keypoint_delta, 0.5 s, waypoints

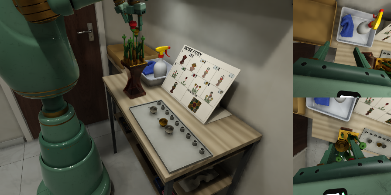R -54 214 1036, 6 100 7, 83 -1 -56, 47. L -118 232 1295, 34 93 16, 42 0 -91, 70. Base. Camera 1393, 1 53 84, 100 -1 0

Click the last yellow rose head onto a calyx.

R535469483501501500501500501 L499500499502499502501499501 B500500500
